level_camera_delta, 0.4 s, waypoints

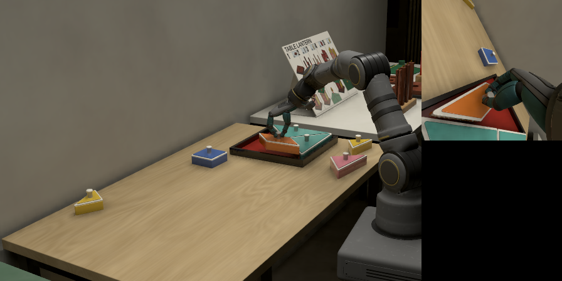R 188 614 1897, -3 100 9, -98 -4 19, 7, tips 12 29 104, 17 48 105, 4 49 105. Base. Camera 1497, -1 31 95, 100 4 0

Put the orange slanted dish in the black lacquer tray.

R501516496500500500493t501508497i500496499m500496498
